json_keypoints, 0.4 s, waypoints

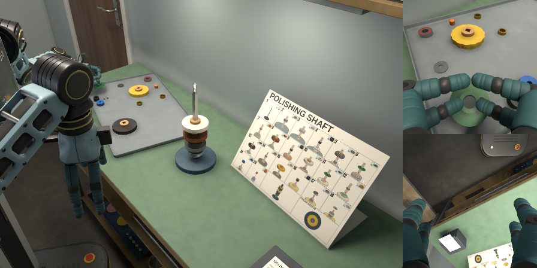R 339 -331 353, 0 0 -100, 0 100 0, 112, tips 19 -66 131, 19 66 131, -19 66 131, -19 -66 131. L 274 656 61, 82 -24 -53, -28 -96 0, 0, tips 19 9 107, 19 -7 105, -19 -15 110, -19 15 109. Base. Camera 453 -816 812, 16 78 -60, 98 -20 0
{"right": {"points": [338.8, -331.0, 472.8, 338.6, -397.0, 352.9, 338.6, -265.3, 352.8], "thumb": [18.6, -65.9, 131.2], "index": [18.6, 65.7, 131.2], "middle": [-18.6, 65.7, 131.2], "ring": [-18.6, -65.7, 131.2]}, "left": {"points": [176.0, 684.5, 123.8, 271.2, 646.3, 60.7, 276.8, 665.8, 60.7], "thumb": [18.6, 9.2, 106.6], "index": [18.6, -7.3, 105.3], "middle": [-18.6, -15.5, 109.5], "ring": [-18.6, 15.3, 109.2]}, "base": [0.0, 0.0, 0.000]}

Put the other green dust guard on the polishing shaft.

{"right": {"points": [338.7, -331.4, 472.8, 338.4, -397.3, 352.8, 338.4, -265.6, 352.7]}, "left": {"points": [261.6, 586.8, 214.8, 355.4, 541.2, 154.4, 362.3, 560.0, 154.4], "thumb": [18.6, 9.1, 106.7], "index": [18.6, -7.0, 105.1], "middle": [-18.6, -7.3, 104.3], "ring": [-18.6, 7.7, 104.5]}, "base": [-0.1, 0.1, 0.000]}
